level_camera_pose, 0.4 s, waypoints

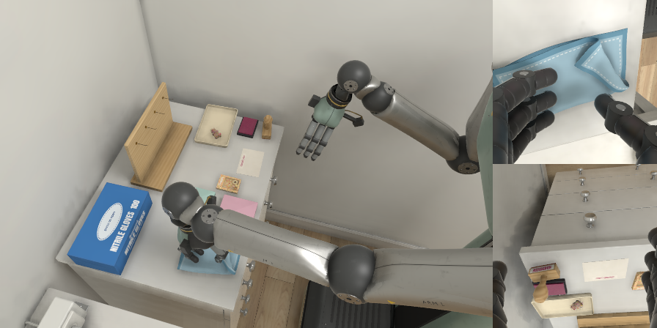R 218 788 683, -24 97 7, -26 0 -97, 126, tips 0 -75 145, 23 74 147, 0 74 147, -23 74 147. L -63 869 346, 20 98 -9, 88 -22 -42, 35, tips 0 28 145, 23 -25 146, 0 -25 146, -23 -27 146. Camera 1714, 3 81 59, 100 -4 0
R554697421476597507474500403126t500500500i500500500m500500500r500500500 L484717337520598491588478458035t500500500i500500500m500500500r500500500

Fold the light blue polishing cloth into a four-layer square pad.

L484721337516598492589482458023t500490498i500506499m500506499r500506499
